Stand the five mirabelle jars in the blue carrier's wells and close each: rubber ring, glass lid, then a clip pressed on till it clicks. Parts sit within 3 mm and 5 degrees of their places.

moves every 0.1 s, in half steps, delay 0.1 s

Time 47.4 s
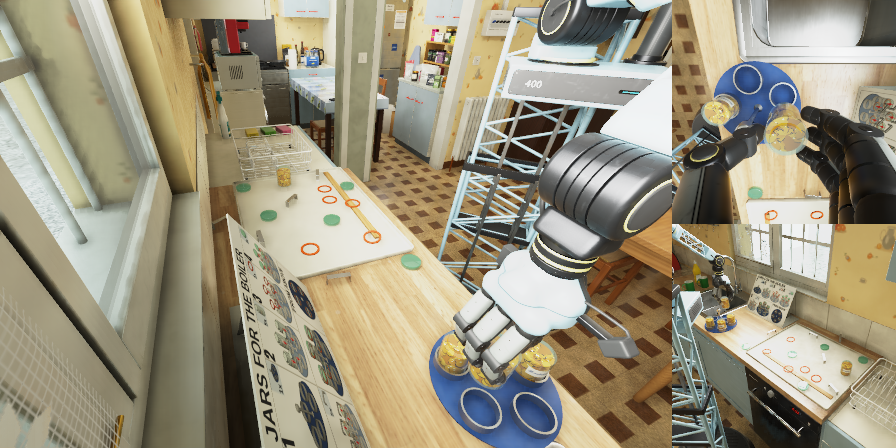C535 R570608312498600501405499469053t500463676i530530677m500539679r470529677e651461350

R505570491e488548488
R499548498
R497526503496502502500
R499510503
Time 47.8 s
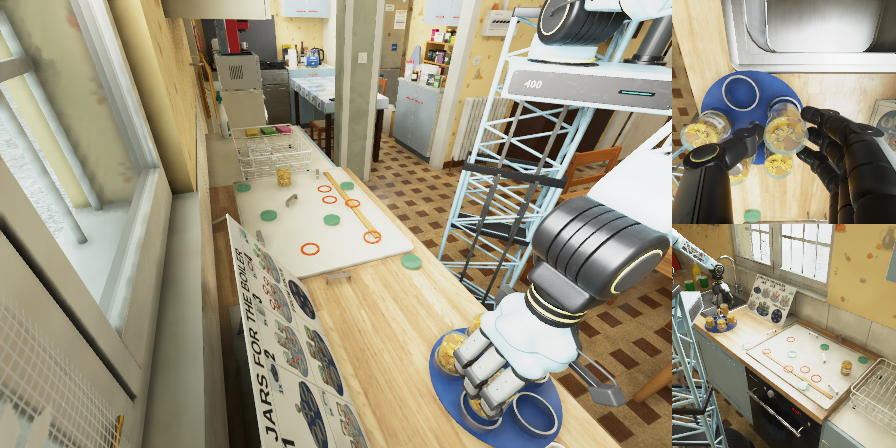C535 R571622309498600500405498469053t500463676i530530677m500539679r470529677e649473347

hold
hold
hold
hold
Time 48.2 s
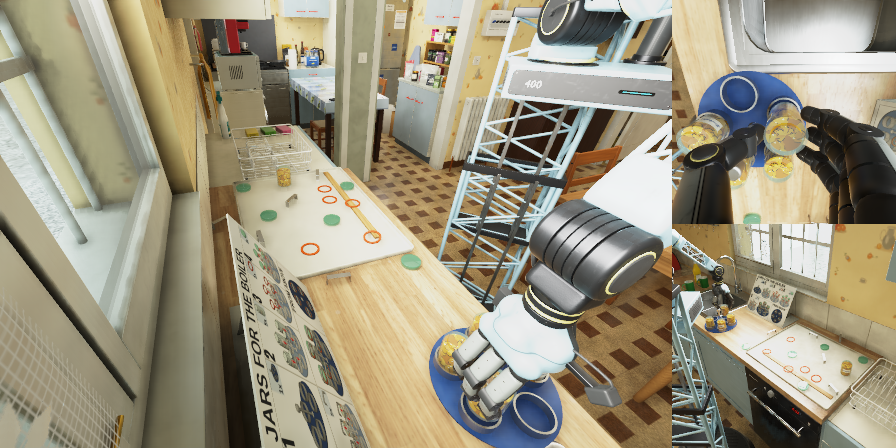C535 R571623309498600499405497470053t500463676i530530677m500539679r470529677e649474347

R501506502
R501516502
R501522502
R500524500
R500522500
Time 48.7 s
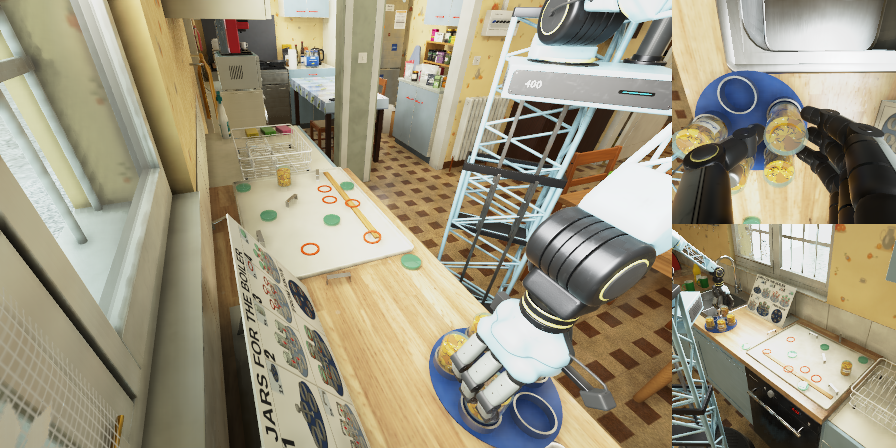C535 R571626310498600500405498470053t500463676i530530677m500539679r470529677e648476346

R500520500
R500516500
R501512502t500504499m500491498
Rt500501500m500497500
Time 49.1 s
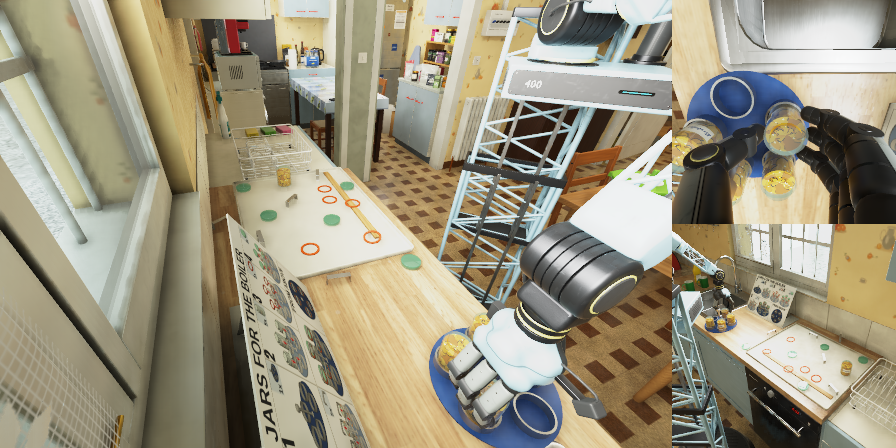C535 R571631310498600500405498470053t500463676i530530677m500539679r470529677e647479346

Rt500499500m500501500
R500500500i500501500r500501500
Rt500499500i500502500m500501500r500502500
Rt500499500
Rt500496500i500504500m500503500r500504500
Rt500492499i500509500m500506499r500509500
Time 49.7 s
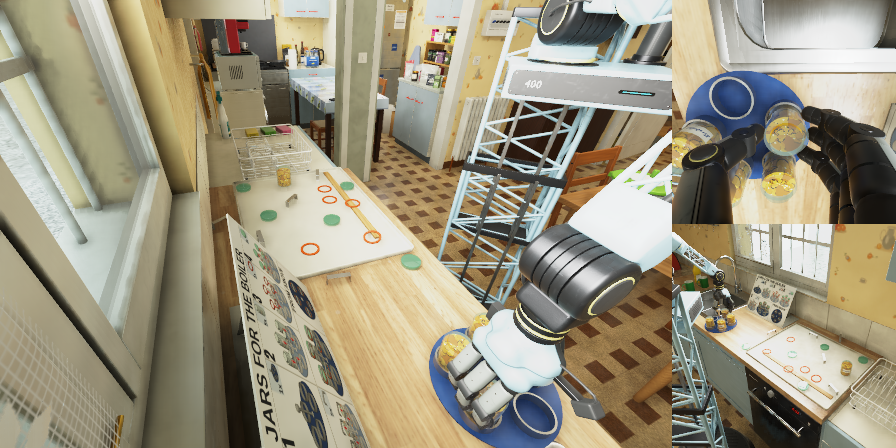C535 R571631310498600499405497470057t500462676i530531678m500542679r470531677e646479346

Rt500491500i500512500m500508499r500513501
Ri500510500m500505499
Rt500497500m500501500
Rm500498500
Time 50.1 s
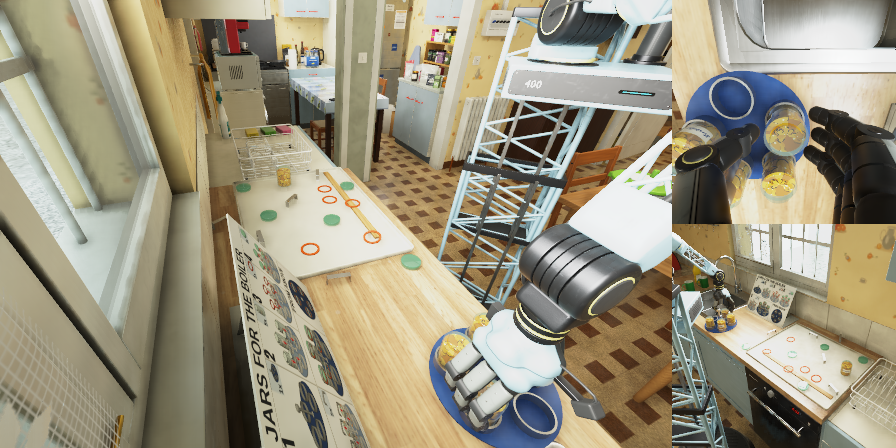C535 R571631310498600499405497470071t500454676i530542678m500548678r470542678e646479346

R500488500m500497500
R500472500m500497500e510484502
R499450503e516466506
R500430504t500499500i500501501m500499500r500502501e518452510
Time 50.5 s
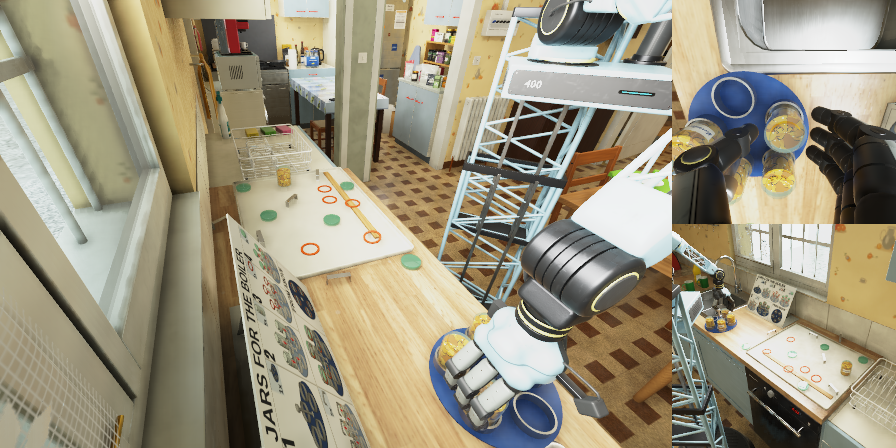C535 R571628309497600499405497470070t500453676i530544678m500546678r470544678e647477346

R492408512t500497500i500503501m500502500r500504501e514432516
R485394529i500503500r500503500e510418522
R471398553e496418524
R458414576e481424526
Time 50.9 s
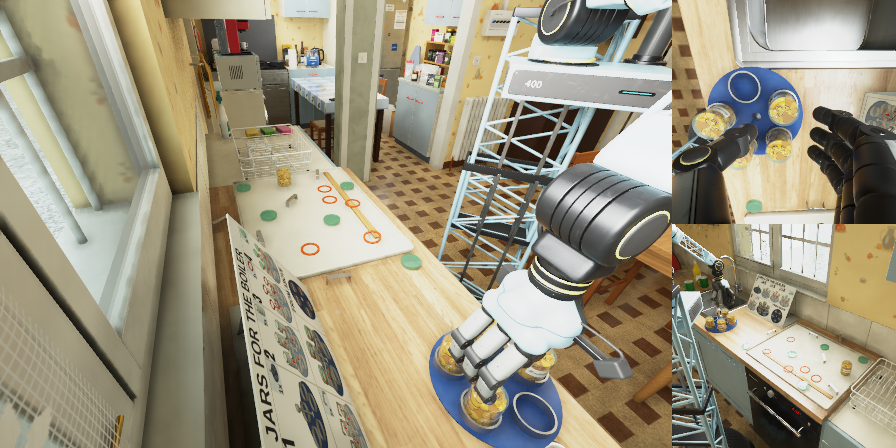C535 R569610313497600499405497470072t500451676i530546678m500546678r470547679e650463349

R447438595e465438525
R440456604501498497500e454448524
R440470609e445458523
R439478612
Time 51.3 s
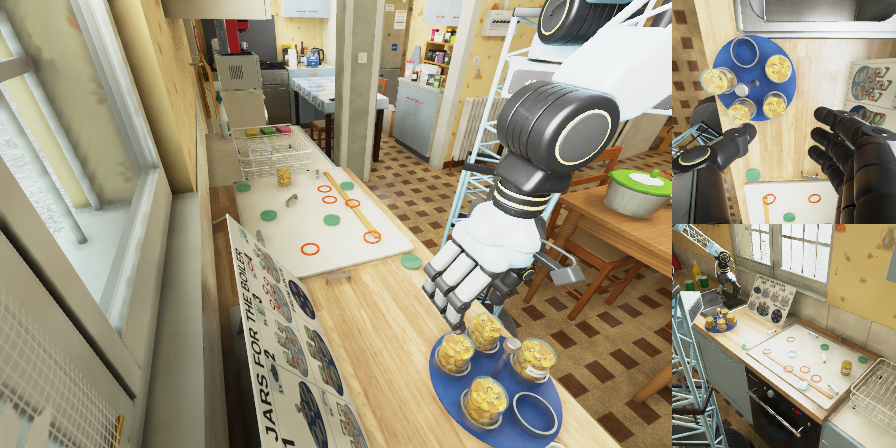C535 R559595331498600498405497469074t500451676i530547678m500547678r470547678e644448355

R439486612
R439490612
R439494612e432486520
R437496612504500498500
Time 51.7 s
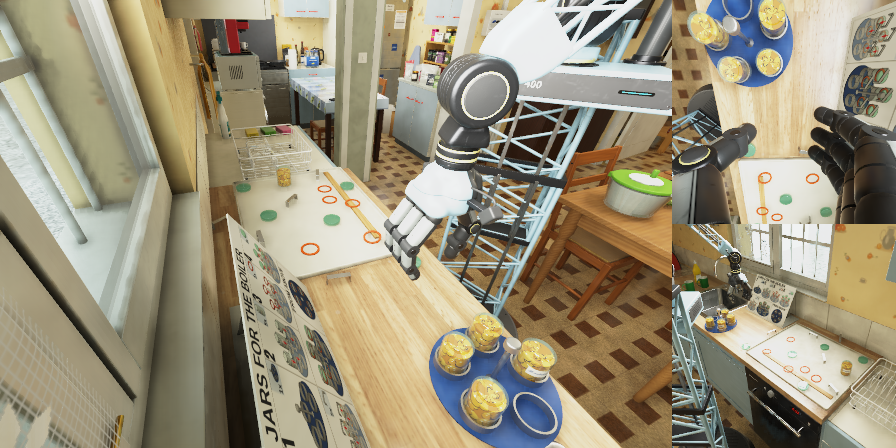C535 R546592355498600498405498469074t500450676i530547678m500547678r470547678e629440361

R439500612
R439502612
R439504612e420498532
R439504612e420504532
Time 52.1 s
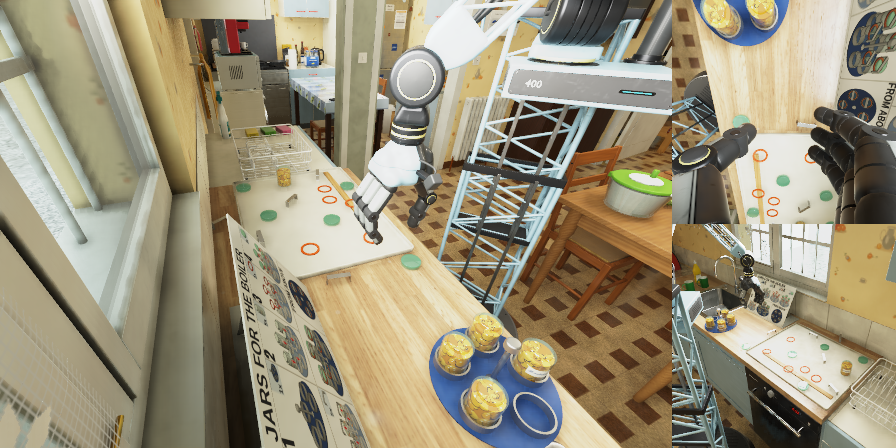C535 R533592379499600500405499469074t500450676i530547678m500547678r470547678e613438367

R438506610e417508536
R436508611e416510538
R437510612e416514543
R438510610e414516548
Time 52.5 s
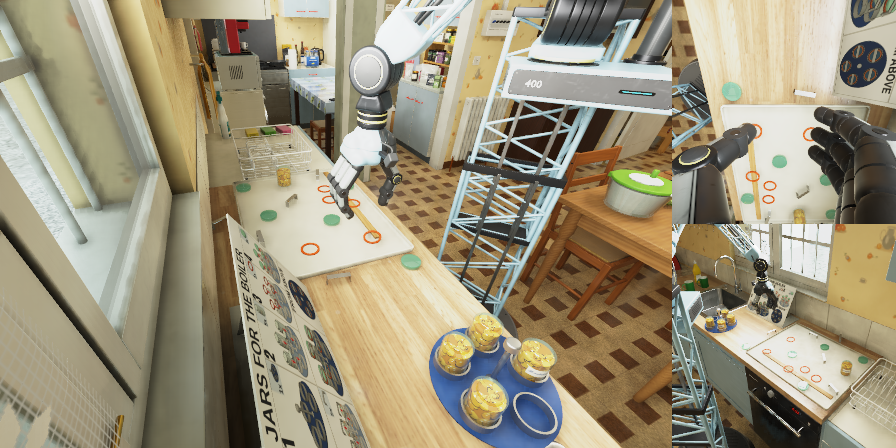C535 R520593404499600500405499469074t500450676i530547678m500547678r470547678e595439375

R440512609e417520549
R440514609500498500500e418524551
R438514610e419526555
R436514611e421528558
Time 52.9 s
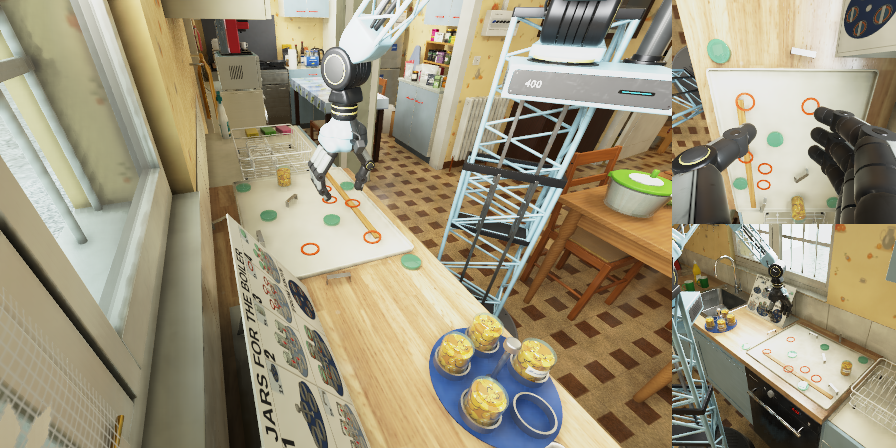C535 R507596428499600500405499468074t500450676i530547678m500547678r470547678e577443386

R439516612e425532561
R441516611
R439516612
R438518610e432538568
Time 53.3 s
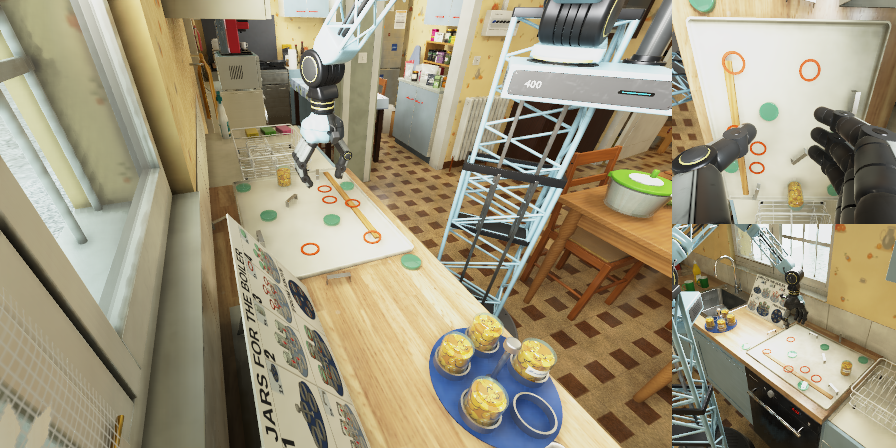C535 R494599452500600500405500468074t500450676i530547678m500547678r470547678e560450400

R438520610e436546567
R437520608
R438520610500500500500
R439522612
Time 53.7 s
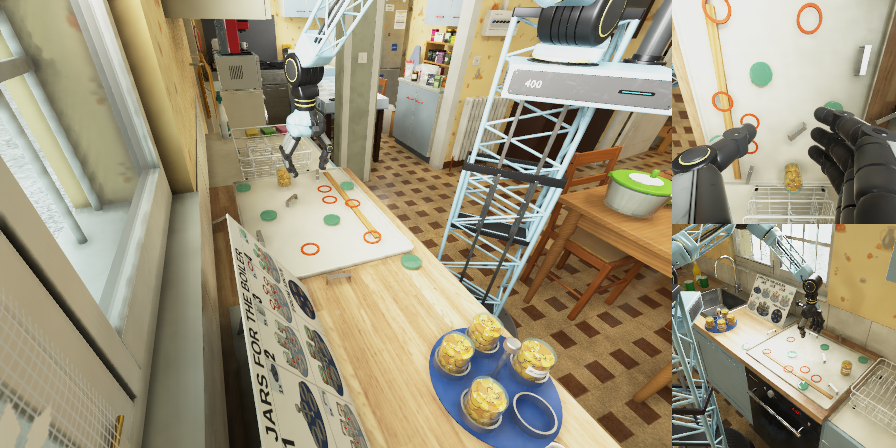C535 R481604475500600499405500468074t500450676i530547678m500547678r470547678e546459416

R440524609501500502500e451554580
R440524609e455560580
R439526607e459560587
R440528609e464560594
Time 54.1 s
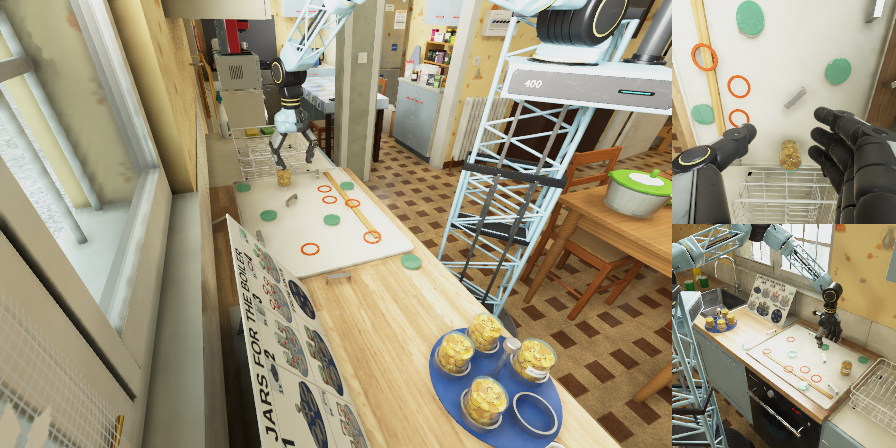C535 R468609499501600500405501467074t500450676i530547678m500547678r470547678e535471434

R445530600e469562591
R451530586
R463528563
R476526539
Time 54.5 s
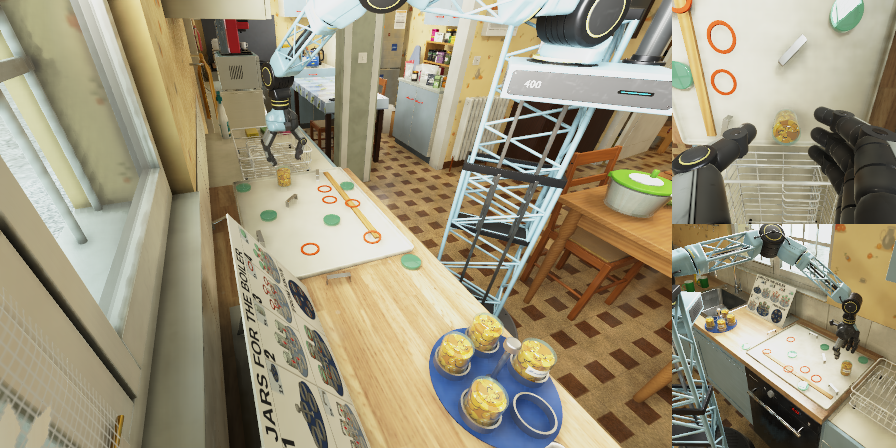C535 R457615521501600500405501467074t500450676i530547678m500547678r470547678e529485454

R489520518
R495510504
hold
hold
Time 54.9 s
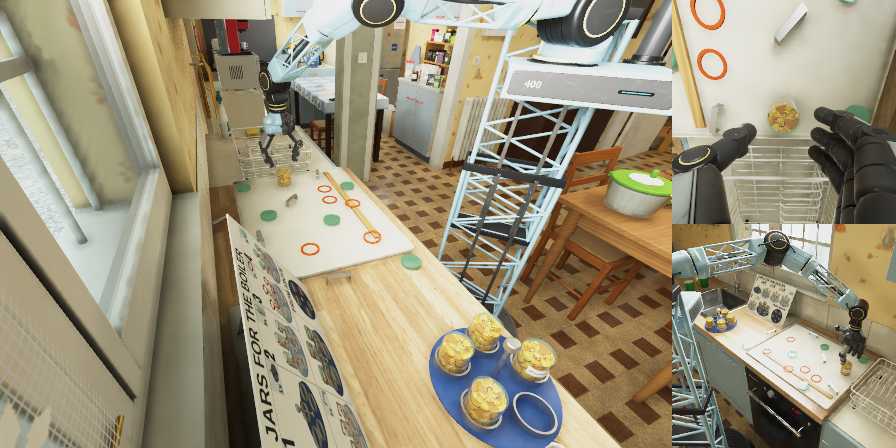C535 R454620526500600500405500468074t500450676i530547678m500547678r470547678e528490460

R502520499
R502540499
R502552499
R500546500e499538503
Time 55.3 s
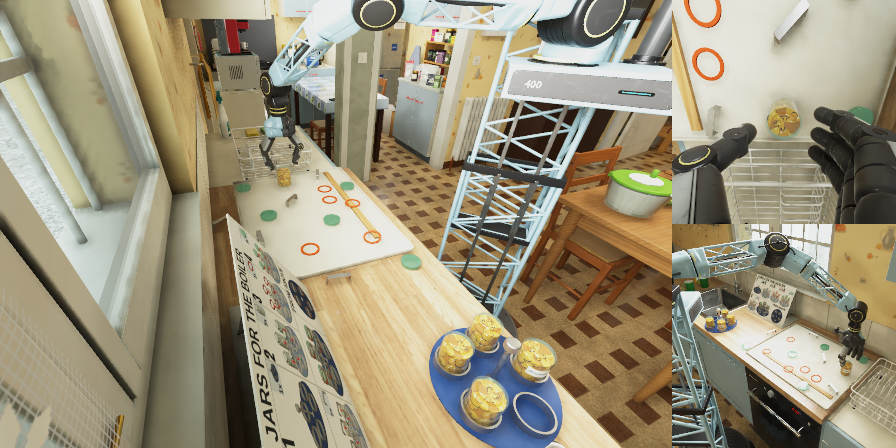C535 R454624526500600500405500468074t500450676i530547678m500547678r470547678e527493461

R501536502e500534500
R500524500e500518504
R500512500
hold
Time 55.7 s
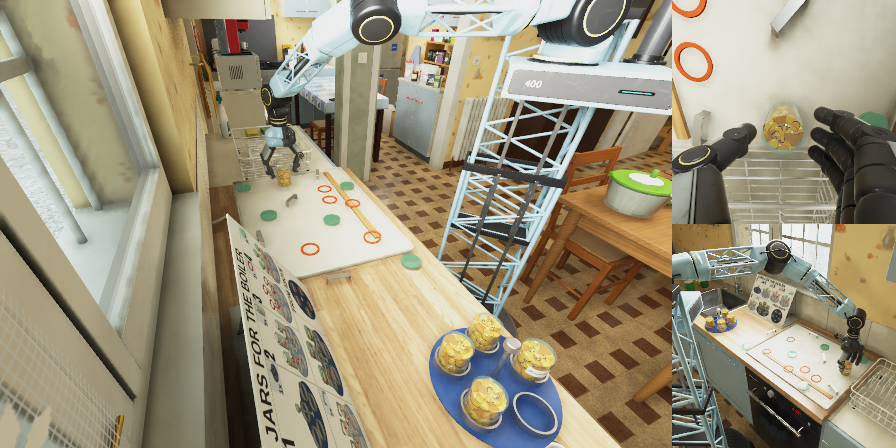C535 R454632526500600500405500468074t500450676i530547678m500547678r470547678e527500462

hold
Rt500504500i500497500m500496500r500496500
Rt500507500i500493500m500493500r500493500
Rt500510500i500490500m500490500r500490500
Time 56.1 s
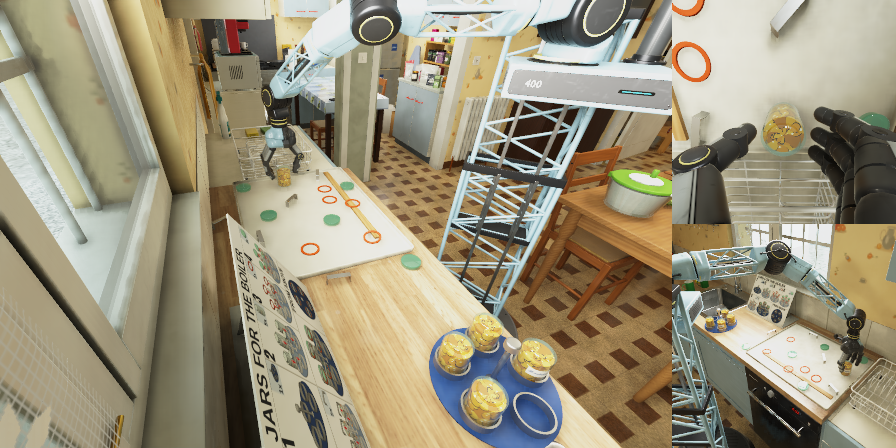C535 R454632526500600500405500468073t500451676i530547678m500547678r470547678e527500463

Rt500512500i500488500m500489500r500489500
Rt500502500i500499500m500499500r500499500
Rt500506498i500498499m500497499r500497499
Rt500511497i500497499m500494498r500496499
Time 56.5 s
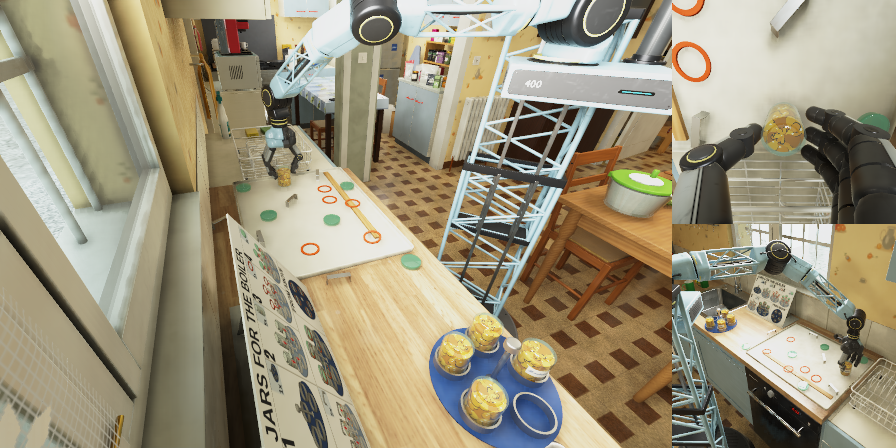C535 R454632526500600500405500468055t500460676i530536678m500538679r470537678e527500463

Rt500515496i500494499m500492498r500493498
R499494498t500513497r500495499
R500486500t500513497i500495499m500487498r500495499
R500474500t500511498i500496500m500485498r500496500
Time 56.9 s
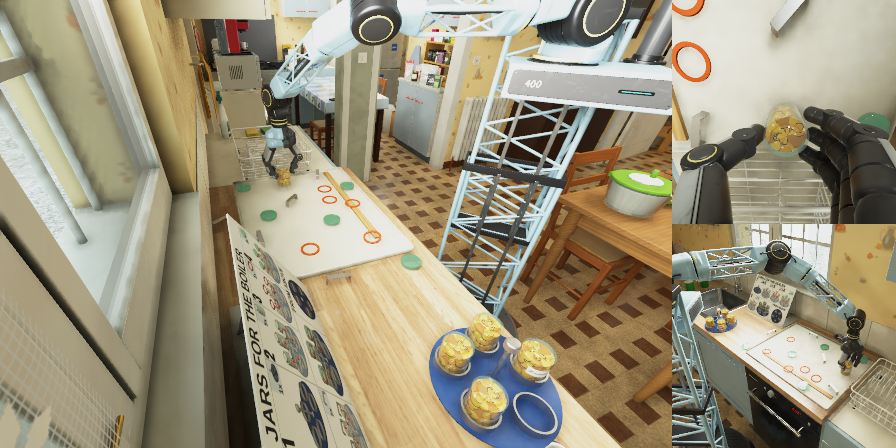C535 R454632526500600500405500468053t500464675i530533677m500540678r470532677e527499463

R502462499i500496500m500483497
R502462499t500511498i500497500r500497500
Rm500482497
R500494500
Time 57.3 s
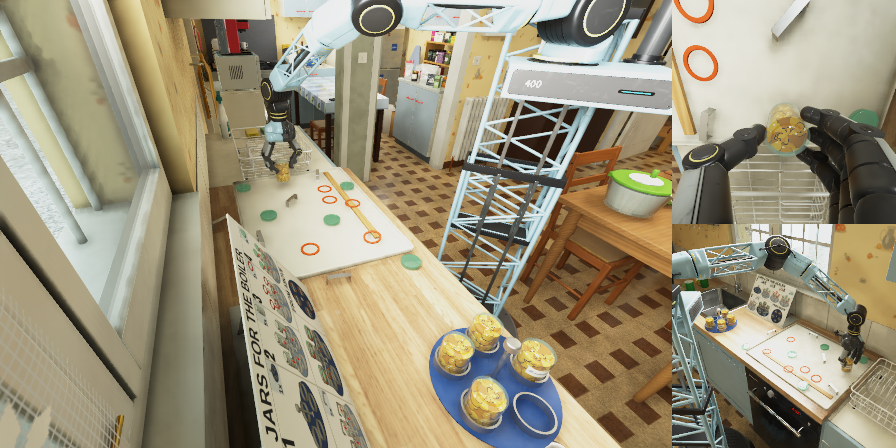C535 R454626526500600500405500468053t500465675i530529677m500541679r470528676e527494461

hold
R500496500t500511498m500484497
Rt500510498m500485497
Rt500509498i500499500r500501500
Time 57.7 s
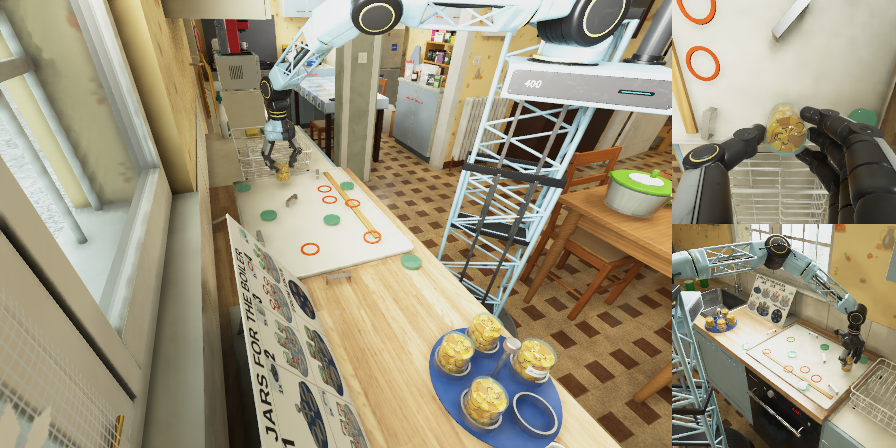C535 R454626526500600500405500468053t500465675i530529677m500540679r470527676e527494461

R503496501m500487498
Rt500508499i500500501r500501501
Rm500486497
Rm500485497
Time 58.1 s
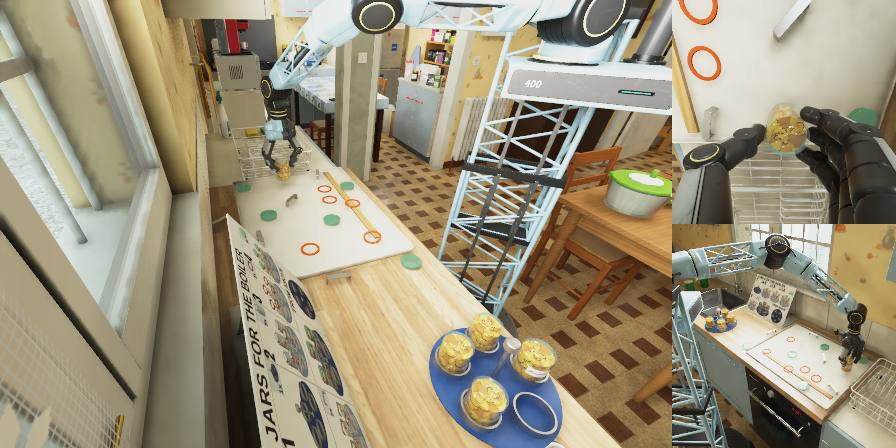C535 R454625526500600500405500468053t500465676i530529677m500541679r470528677e527494461

Rt500506499i500501500m500488498r500501500
R501494497t500505499m500489498r500502500
R510476489t500504499i500502500
R523454474m500490498r500502500e507458457
